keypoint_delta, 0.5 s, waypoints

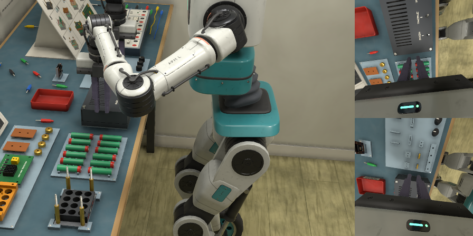R -167 895 1735, 0 100 0, 100 0 -7, 19. L -188 896 1487, 0 100 0, 100 0 -7, 18. Base. Camera 984, 2 53 85, 100 -4 0

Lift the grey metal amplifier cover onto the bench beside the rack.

R500522496443501505557501496 L500536502559499498441499506 B500500500
